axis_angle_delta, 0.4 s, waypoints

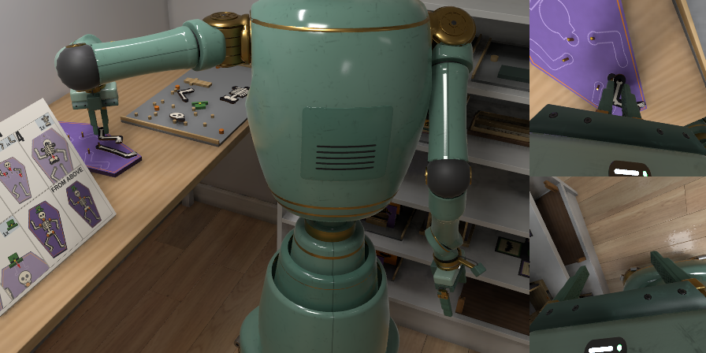R -29 -339 468, 0 -29 -96, -84 52 -16, 110. L 218 577 848, 0 -1 -100, 16 -99 1, 15. Base. Camera -1196 189 1648, 83 -2 -56, -3 -100 0

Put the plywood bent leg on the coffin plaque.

right position: 0.0 0.0 0.0; rotation: 0.03 -0.67 -0.74 0.4
left position: -4.9 2.8 -0.6; rotation: 0.02 0.10 -1.00 3.6; gripper: 0.0
base: 0.0 0.0 -0.1
